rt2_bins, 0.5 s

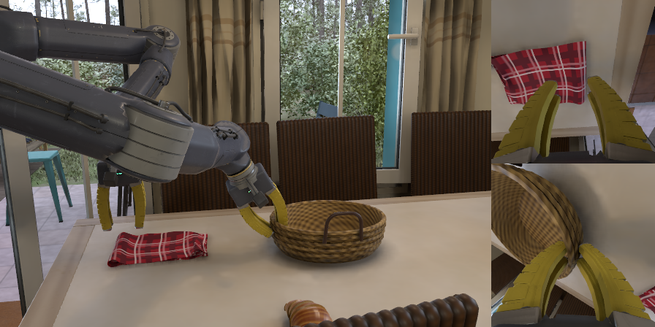R 692 103 829, 48 17 -86, -88 5 -48, 15. L 345 148 841, 0 0 -100, -100 -4 0, 51. Camera 503 -939 1225, 11 97 -22, 99 -12 -2

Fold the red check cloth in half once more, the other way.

0 113 128 128 128 128 128 226 128 128 128 128 128 128 139
